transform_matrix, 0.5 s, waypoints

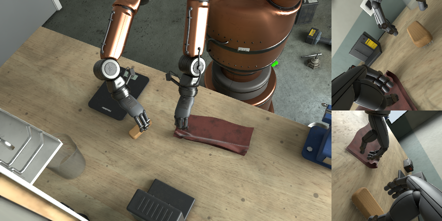R 666 -143 71, 13 1 -99, 26 96 4, 58, tips 13 4 104, 18 74 105, 3 75 105, -11 75 102. L 588 -19 26, 11 3 -99, -97 -19 -11, 13, tips 13 -26 104, 18 -53 105, 3 -52 105, -10 -53 102. Camera 1027 291 999, -40 -34 -85, -48 87 -12
right matrix: -0.956 0.263 0.133 0.666 0.266 0.964 0.006 -0.143 -0.127 0.041 -0.991 0.071; gripper: 0.058; thumb: 0.013 0.004 0.104; index: 0.018 0.074 0.105; middle: 0.003 0.075 0.105; ring: -0.011 0.075 0.102
left matrix: 0.194 -0.975 0.110 0.588 -0.981 -0.192 0.029 -0.019 -0.007 -0.114 -0.993 0.026; gripper: 0.013; thumb: 0.013 -0.026 0.104; index: 0.018 -0.053 0.105; middle: 0.003 -0.052 0.105; ring: -0.010 -0.053 0.102

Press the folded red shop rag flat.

right matrix: -0.956 0.263 0.133 0.665 0.266 0.964 0.006 -0.142 -0.127 0.041 -0.991 0.072; index: 0.018 0.075 0.105; ring: -0.010 0.075 0.102
left matrix: 0.203 -0.972 0.118 0.590 -0.979 -0.201 0.031 -0.021 -0.006 -0.122 -0.992 0.013; ring: -0.010 -0.053 0.103
